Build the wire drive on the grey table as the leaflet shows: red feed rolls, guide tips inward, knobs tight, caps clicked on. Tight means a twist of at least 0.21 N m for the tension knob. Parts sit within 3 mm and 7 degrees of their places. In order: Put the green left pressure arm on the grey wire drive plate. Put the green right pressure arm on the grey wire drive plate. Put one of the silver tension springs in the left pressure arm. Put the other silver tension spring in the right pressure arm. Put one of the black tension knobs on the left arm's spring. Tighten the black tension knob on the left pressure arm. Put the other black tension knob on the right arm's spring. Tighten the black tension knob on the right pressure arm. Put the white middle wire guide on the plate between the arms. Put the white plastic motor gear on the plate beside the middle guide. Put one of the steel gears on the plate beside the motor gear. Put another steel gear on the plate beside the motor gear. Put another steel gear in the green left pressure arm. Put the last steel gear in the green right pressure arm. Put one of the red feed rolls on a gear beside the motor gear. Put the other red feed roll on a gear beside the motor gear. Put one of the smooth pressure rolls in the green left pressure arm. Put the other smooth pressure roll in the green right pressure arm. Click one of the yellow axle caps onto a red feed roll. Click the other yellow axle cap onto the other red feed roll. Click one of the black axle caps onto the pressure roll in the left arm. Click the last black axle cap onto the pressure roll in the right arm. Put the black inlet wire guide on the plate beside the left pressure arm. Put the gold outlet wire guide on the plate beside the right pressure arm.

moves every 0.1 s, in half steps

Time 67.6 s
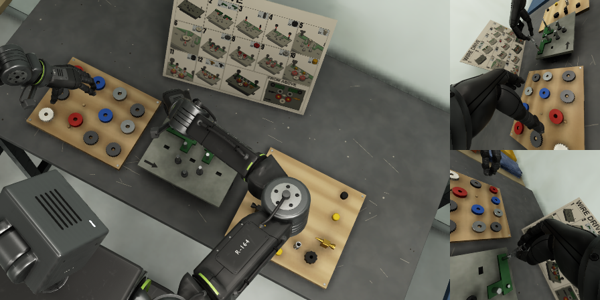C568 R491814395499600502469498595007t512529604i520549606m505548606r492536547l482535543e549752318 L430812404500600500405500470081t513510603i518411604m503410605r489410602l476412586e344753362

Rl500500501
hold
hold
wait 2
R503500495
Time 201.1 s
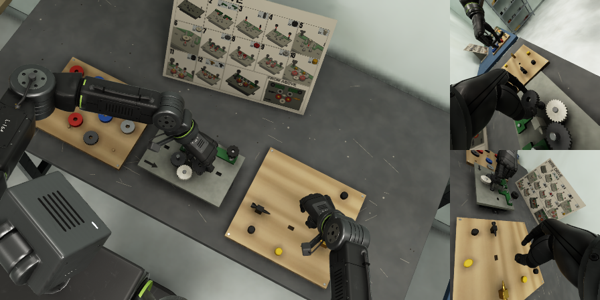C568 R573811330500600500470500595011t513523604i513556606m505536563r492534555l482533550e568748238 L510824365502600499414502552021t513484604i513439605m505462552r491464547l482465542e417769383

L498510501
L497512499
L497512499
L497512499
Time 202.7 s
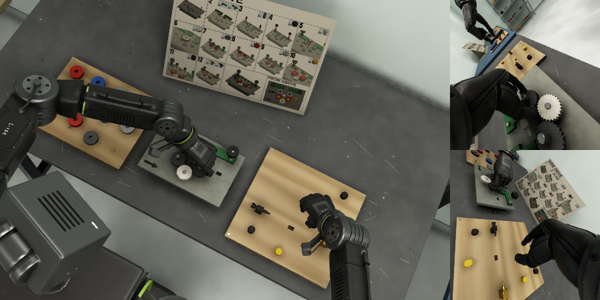C568 R573811330500600500470500595011t513523604i513556606m505536563r492534555l482533550e568748238 L511834365503600498414503551021t513484604i513439605m505462552r491464547l482465542e418774381

hold
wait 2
L497502499t500490498i501510498
Lt500497500i500503500
Lt500501500i500499500
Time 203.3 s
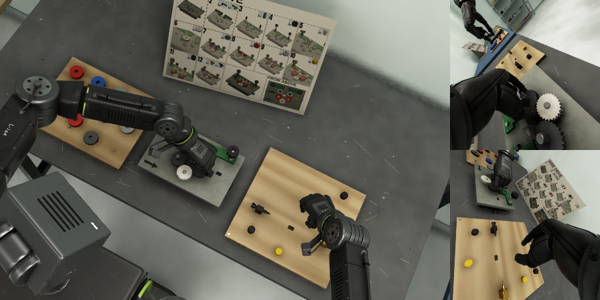C568 R573811330500600500470500595011t513523604i513556606m505536563r492534555l482533550e568748238 L511834365503600499414503551022t513485604i513439605m505462552r491464547l482465542e418774381

Lt500501500i500499500
Lt500501500i500498500
Lt500502500i500498500
Lt500503500i500497500
hold
Li500498500m500501504r500500501l500501503
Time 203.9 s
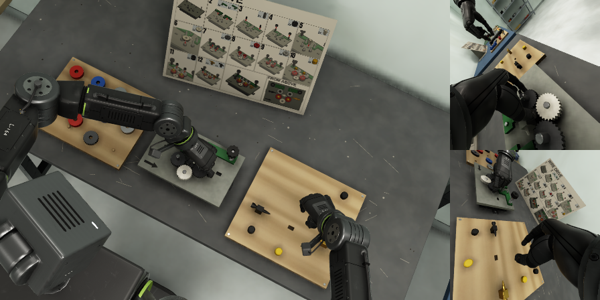C568 R573811330500600500470500595011t513523604i513556606m505536563r492534555l482533550e568748238 L511834365503600499414503551027t513489604i513435605m505462552r491464547l482465542e418774381

Lm500501505r500502505
L497494499m500500505r500501504l501502505
L497480499t499500500m500500505r500502504l500501502
L494460500t499502500i499497500m500500505r500501503l500500501
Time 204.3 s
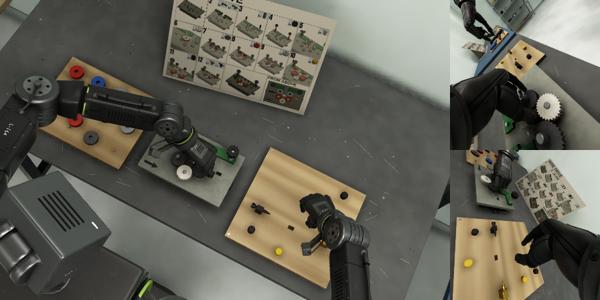C568 R573811330500600500470500595011t513523604i513556606m505536563r492534555l482533550e568748238 L511834365503600499414503551028t513489604i513434605m505463559r491466552l482467547e418774381

L473442507500494500500l500500501
L447434517500488500500r500500502
L414444527500484500500i500499500l501500501
L389462535500482500500r500500501l501500501e388466517
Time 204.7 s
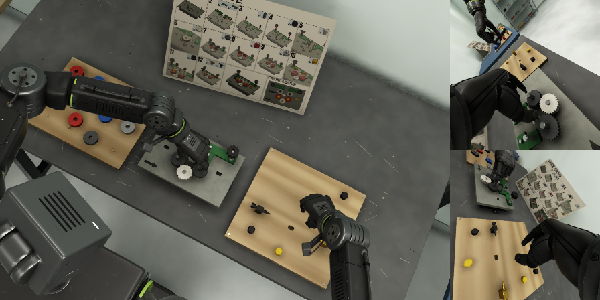C568 R573811330500600500470500595011t513523604i513556606m505536563r492534555l482533550e568748238 L504824367503600499412503547031t512491605i512431605m505463562r492467555l482467548e410769385

L374478540500480500500r500500501l500500501e377472508
L368488542498480501500l500500502e371476497
L367494542498480501500
L365498543499480503500
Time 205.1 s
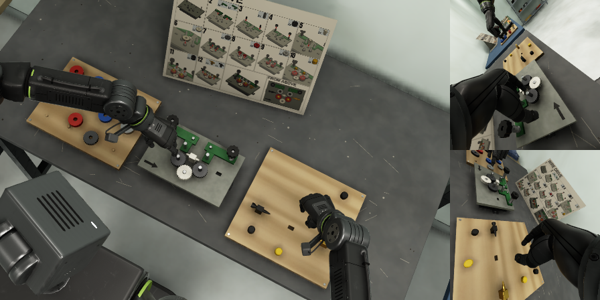C568 R573811330500600500470500595011t513523604i513556606m505536563r492534555l482533550e568748238 L484821374504600500407504536031t512491604i512431605m505463562r492467556l482467550e388764385

L365502543499480503500
L365504543499482503500
L367510542498482501500
L370516541500482500500
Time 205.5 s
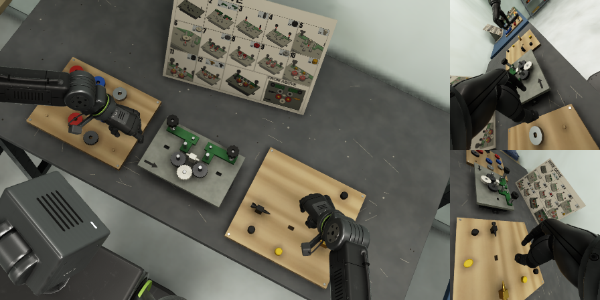C568 R573811330500600500470500595011t513523604i513556606m505536563r492534555l482533550e568748238 L462822382503600500403503526031t512491604i512431605m505463562r492467556l482467550e367762378

L378524539501480502500
L391530534501480502500
L410538528499480503500
L428546523500480500500e464492472
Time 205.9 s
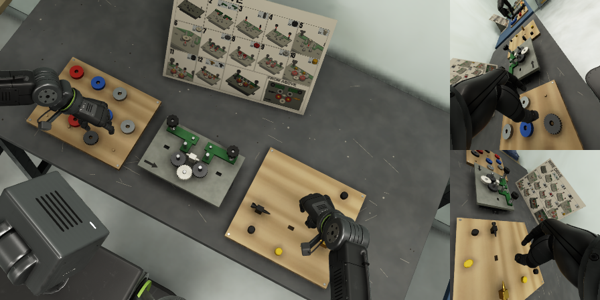C568 R573811330500600500470500595011t513523604i513556606m505536563r492534555l482533550e569748238 L444826388503600500401503515031t512491604i512431605m505463562r492467556l482467550e353760369

L450548514500482500500
L468548510500482500500
L482540504501488502500
L492532501501492502500
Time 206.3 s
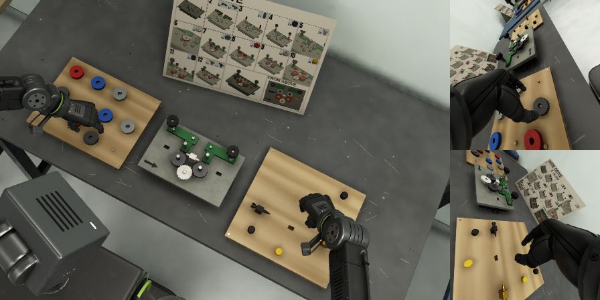C568 R573811330500600500470500595011t513523604i513556606m505536563r492534555l482533550e569748238 L437834390503600500400503505031t512491604i512431605m505463562r492467556l482467550e351760367

L497520499
L497514499
hold
L499502498
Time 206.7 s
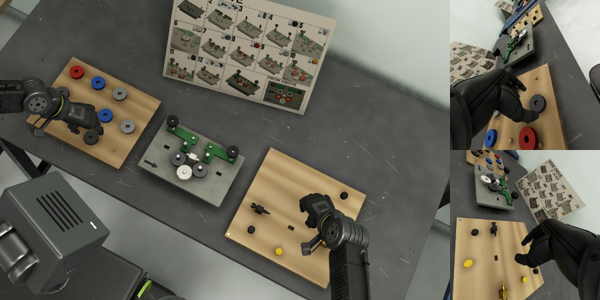C568 R573811330500600500470500595011t513523604i513556606m505536563r492534555l482533550e568748238 L437837390502600500400502503031t512491604i512431605m505463562r492467556l482467550e351761367

hold
hold
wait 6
L499508498
L499520498
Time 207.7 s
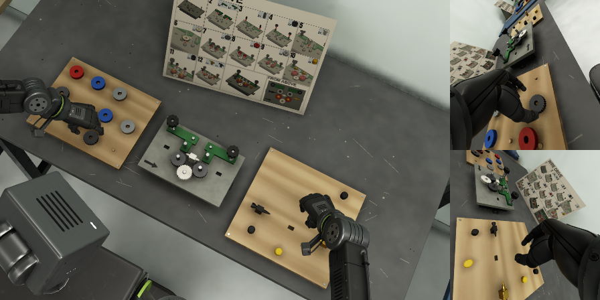C568 R573811330500600500470500595011t513523604i513556606m505536563r492534555l482533550e568748238 L437838390503600500400503503031t512491604i512431605m505463562r492467556l482467550e351761367

L499530498
L499536498
L499532498
L499524498
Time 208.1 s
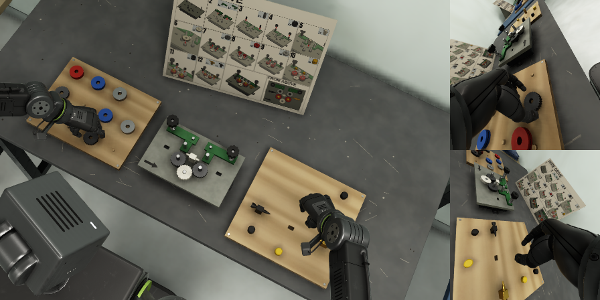C568 R573811330500600500470500595011t513523604i513556606m505536563r492534555l482533550e568748238 L437842390503600500400503503031t512491604i512431605m505463562r492467556l482467550e353763368

hold
hold
hold
Lt500497500i500503500
Lt500491500i500508500
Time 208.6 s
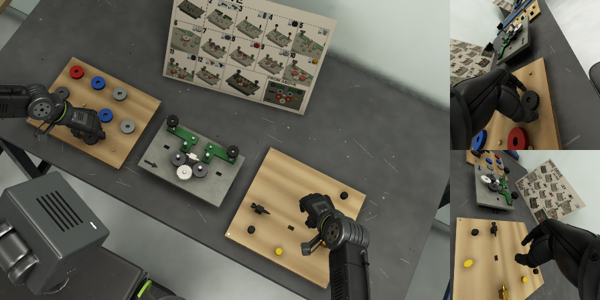C568 R573811330500600500470500595011t513523604i513556606m505536563r492534555l482533550e568748238 L437845390503600500400503503031t512490605i512431605m505463562r492467556l482467550e353764368

Lt500498500i500502500
Lt501493499i501506499m500500499r500500499l500500499
Lt501489498i502511498m500500497r500500497l501500498
Lt501486498i501514498
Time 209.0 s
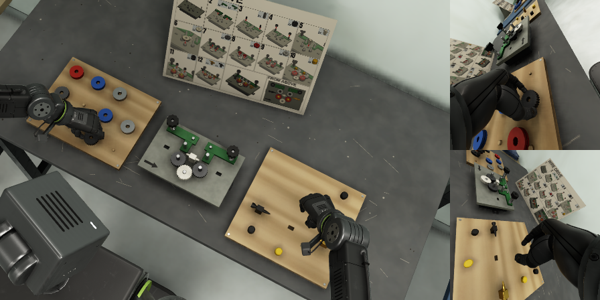C568 R573811330500600500470500595011t513523604i513556606m505536563r492534555l482533550e568748238 L437845390503600500400502503021t513484604i513437605m505463561r492467554l482467549e353764368

Li501512498m500500497r500500497l501500498
Lt501487498i501513498m500500497l500500498
Lt501486497r500500498l500500498
Lm500500497r500500498l500500498
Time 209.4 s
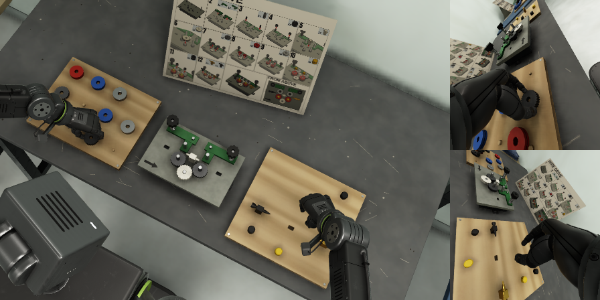C568 R573811330500600500470500595011t513523604i513556606m505536563r492534555l482533550e568748238 L437845390503600500400503503020t513483604i513438605m505463557r492467551l482467546e353764368

Lr500500498
Lt500487497m500500498r500500498l500499498
hold
L499490498m500499498r500499498l500499498
L499472498
L503442497
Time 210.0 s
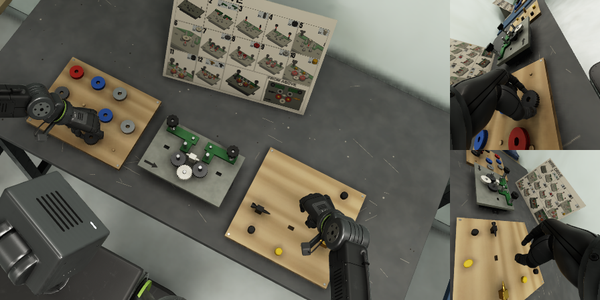C568 R573811330500600500470500595011t513523604i513556606m505536563r492534555l482533550e568748238 L437844390503600500400503503020t513483604i513438605m505463553r492466548l482466543e353764368

L513412496500502500500
L534392494500504500500
L558390490500506500500r500499500l500499500
L586404487500506500500e544484539
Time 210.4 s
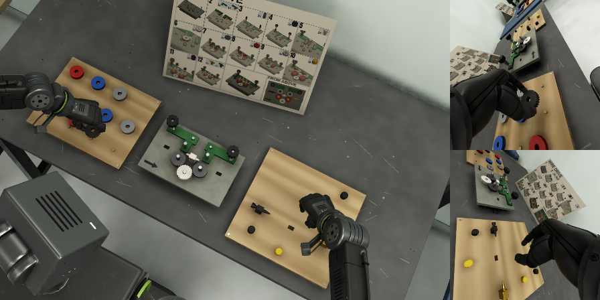C568 R573811330500600500470500595011t513523604i513556606m505536563r492534555l482533550e568748238 L441828389503600500400503505021t512483604i513438605m505462553r492466548l482465543e352759368

L608426485500506500500e569494554
L622448482499506498500e593502561
L630466480499506498500r499499499
L634480479499506498500
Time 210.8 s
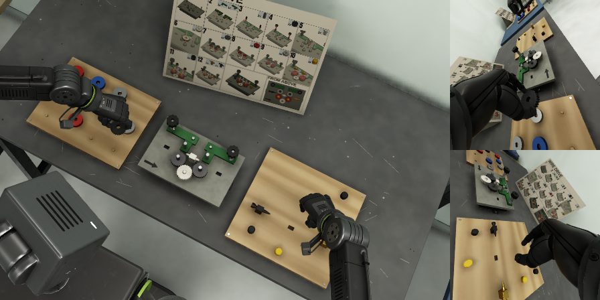C568 R573811330500600500470500595011t513523604i513556606m505536563r492534555l482533550e569748238 L461818387502600500400502508021t513483604i513438605m505462553r492465547l481465543e365759377

L636492478500506500500
L630498480
L622502482502504499500
L610506484501504497500e611512519
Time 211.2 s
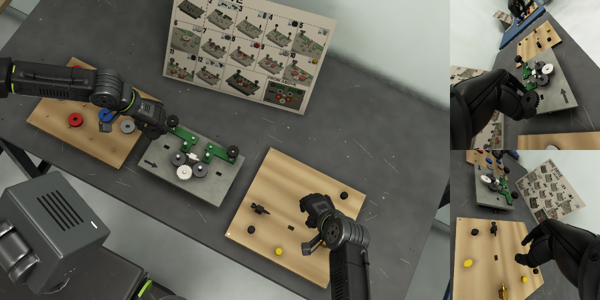C568 R573811330500600500470500595011t513523604i513556606m505536563r492534555l482533550e568748238 L482817384502600499401502511021t513483604i513438605m505462553r491464547l481465543e385762385

L596508484501506497500
L580512487501506497500
L562518489
L542524493501504497500
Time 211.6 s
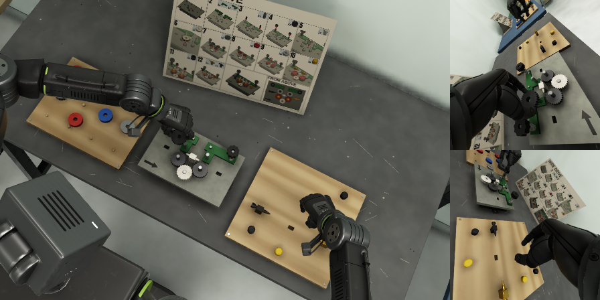C568 R573811330500600500470500595011t513523604i513556606m505536563r492534555l482533550e568748238 L498819382502600500401502515021t513483604i513438605m505462553r491464547l481465543e400764386

L522524495
L506520498
L500514500
L497510499
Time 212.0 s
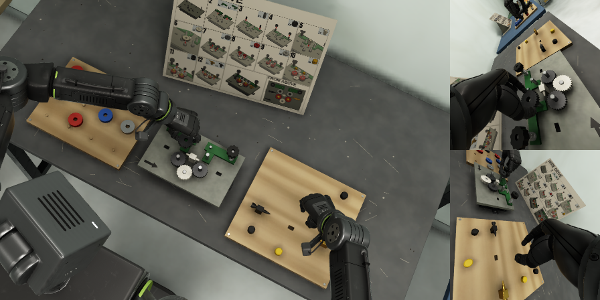C568 R573811330500600500470500595011t513523604i513556606m505536563r492534555l482533550e568748238 L501823381503600500401503516021t513483604i513438605m505462553r491464547l481465543e403766385

L497504499
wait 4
L496498499
hold
L496498499
